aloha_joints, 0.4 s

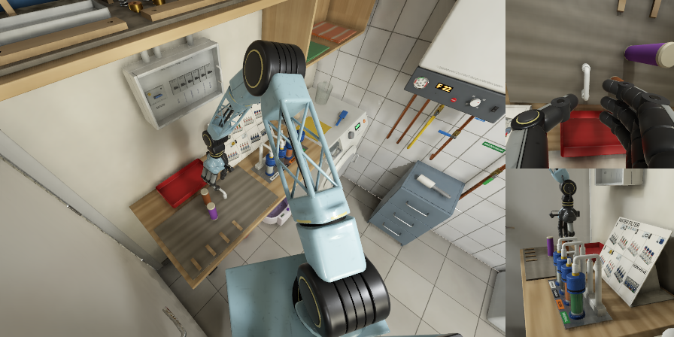R joints -5 55 19 99 -18 31 -96, 683 244 139, -8 9 -99, -62 78 12, 36, tips 0 -31 176, 30 28 178, 0 28 178, -30 29 178. Torso joints 780. Camera 15 190 1045, 61 -12 -78, -19 -98 0
[-0.082, 0.966, 0.332, 1.726, -0.316, 0.546, -1.683, 0.24, 0.000, -0.031, 0.176, 0.030, 0.028, 0.178, 0.000, 0.028, 0.178, -0.030, 0.029, 0.178, 0.780]

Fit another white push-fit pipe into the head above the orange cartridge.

[-0.088, 1.006, 0.321, 1.715, -0.327, 0.511, -1.679, 0.24, 0.000, -0.031, 0.176, 0.030, 0.028, 0.177, 0.000, 0.028, 0.178, -0.030, 0.029, 0.178, 0.780]
